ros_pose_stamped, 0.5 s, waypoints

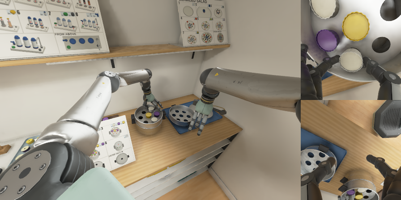R 625 61 239, 0 0 -100, -100 -2 0, 65, tips 0 -42 145, 23 102 129, 0 40 147, -23 102 129. L 657 424 132, 6 -20 -98, -27 94 -20, 42, tips 0 31 145, 23 -89 139, 0 -28 146, -23 -88 139. Base. Head 36 35. Camera 128 54 684, 66 47 -58, 58 -81 0
right_pose: {position: {x: 0.6252, y: 0.0615, z: 0.2389}, orientation: {x: -0.715, y: 0.700, z: -0.002, w: 0.002}}
right_gripper: {position: 0.0647}
right_thumb: {thumb_x: 0.0000, thumb_y: -0.0420, thumb_z: 0.1447}
right_index: {index_x: 0.0230, index_y: 0.1022, index_z: 0.1293}
right_middle: {middle_x: 0.0000, middle_y: 0.0403, middle_z: 0.1466}
right_ring: {ring_x: -0.0230, ring_y: 0.1022, ring_z: 0.1293}
left_pose: {position: {x: 0.6570, y: 0.4243, z: 0.1317}, orientation: {x: -0.141, y: 0.985, z: -0.101, w: 0.014}}
left_gripper: {position: 0.0422}
left_thumb: {thumb_x: 0.0000, thumb_y: 0.0314, thumb_z: 0.1446}
left_index: {index_x: 0.0230, index_y: -0.0886, index_z: 0.1394}
left_middle: {middle_x: 0.0000, middle_y: -0.0284, middle_z: 0.1465}
left_ring: {ring_x: -0.0230, ring_y: -0.0882, ring_z: 0.1391}
base: {forward: 0.0000, left: 0.0000, turn_left: 0.000}
head: {pan: 0.621, tilt: 0.618}

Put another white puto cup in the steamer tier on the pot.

right_pose: {position: {x: 0.6253, y: 0.0615, z: 0.2389}, orientation: {x: -0.714, y: 0.700, z: -0.002, w: 0.002}}
right_gripper: {position: 0.0654}
right_thumb: {thumb_x: 0.0000, thumb_y: -0.0425, thumb_z: 0.1447}
right_index: {index_x: 0.0230, index_y: 0.1018, index_z: 0.1299}
right_middle: {middle_x: 0.0000, middle_y: 0.0407, middle_z: 0.1467}
right_ring: {ring_x: -0.0230, ring_y: 0.1018, ring_z: 0.1299}
left_pose: {position: {x: 0.6570, y: 0.4241, z: 0.1252}, orientation: {x: -0.141, y: 0.985, z: -0.101, w: 0.014}}
left_gripper: {position: 0.0276}
left_thumb: {thumb_x: 0.0000, thumb_y: 0.0276, thumb_z: 0.1438}
left_index: {index_x: 0.0230, index_y: -0.0887, index_z: 0.1393}
left_middle: {middle_x: 0.0000, middle_y: -0.0233, middle_z: 0.1454}
left_ring: {ring_x: -0.0230, ring_y: -0.0883, ring_z: 0.1390}
base: {forward: -0.0001, left: 0.0002, turn_left: 0.000}
head: {pan: 0.619, tilt: 0.619}
